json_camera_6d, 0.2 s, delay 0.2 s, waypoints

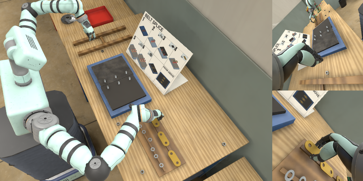R 94 153 1081, 0 56 83, 89 -38 25, 30, tips 13 18 105, 18 60 105, 4 61 105. L -278 -314 1269, -2 55 83, -78 -53 34, 0, tips 11 -40 102, 18 -37 104, 3 -41 105. Base. Camera 1887, 0 -55 -83
{"right": {"position": [0.094, 0.153, 1.081], "rotation": [-0.453, -0.738, 0.500, 0.892, -0.378, 0.249], "gripper": 0.030, "thumb": [0.013, 0.018, 0.105], "index": [0.018, 0.060, 0.105], "middle": [0.004, 0.061, 0.105]}, "left": {"position": [-0.278, -0.314, 1.269], "rotation": [-0.627, 0.644, -0.439, -0.779, -0.530, 0.335], "gripper": 0.000, "thumb": [0.011, -0.040, 0.102], "index": [0.018, -0.037, 0.104], "middle": [0.003, -0.041, 0.105]}, "base": [0.000, 0.000, 0.000]}

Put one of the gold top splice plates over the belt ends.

{"right": {"position": [0.094, 0.149, 1.079], "rotation": [-0.450, -0.741, 0.498, 0.893, -0.376, 0.247], "gripper": 0.015, "thumb": [0.013, 0.030, 0.103], "index": [0.017, 0.053, 0.104], "middle": [0.003, 0.057, 0.104]}, "left": {"position": [-0.279, -0.314, 1.269], "rotation": [-0.620, 0.647, -0.443, -0.785, -0.522, 0.334], "gripper": 0.000, "thumb": [0.014, -0.047, 0.099], "index": [0.017, -0.033, 0.102], "middle": [0.004, -0.036, 0.102]}, "base": [0.000, 0.001, 0.000]}
